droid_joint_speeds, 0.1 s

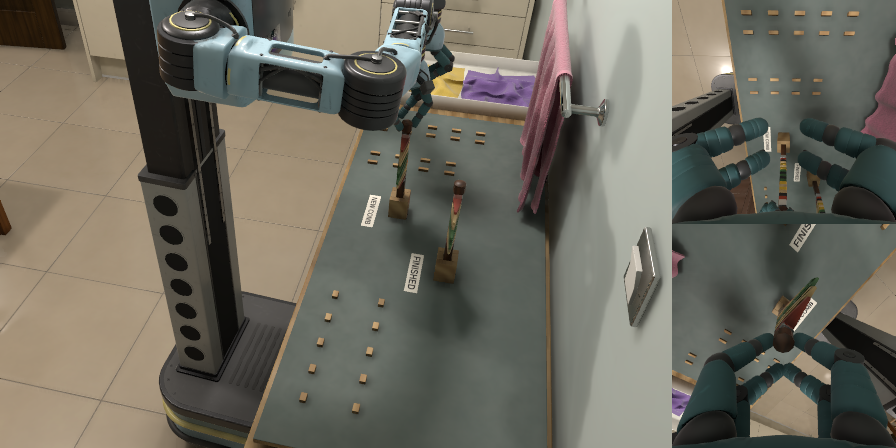R joints 84 2 -92 97 84 -89 -125, 350 89 245, 0 0 -100, -77 -64 0, 17, tips 18 -17 130, 19 16 130, -19 5 128, -19 -6 128. L joints 68 75 -74 133 -98 90 61, 353 253 247, 0 0 -100, 100 6 0, 26, tips 19 21 109, 19 -21 109, -19 -21 109, -19 21 109. Torso joints 797. Base. Camera 527 -1064 976, -20 73 -66, 96 27 2

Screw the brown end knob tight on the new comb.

[-0.02, -0.05, 0.02, -0.12, -0.04, -0.01, 1.46, 0.98, 0.000, 0.000, 0.000, 0.000, 0.000, 0.000, 0.000, 0.000, 0.000, 0.000, 0.000, 0.000, 0.00, 0.00, 0.00, 0.00, 0.00, 0.00, 0.00, 0.76, 0.000, 0.000, 0.000, 0.000, 0.000, 0.000, 0.000, 0.000, 0.000, 0.000, 0.000, 0.000, 0.000, 0.000, 0.000, 0.00]
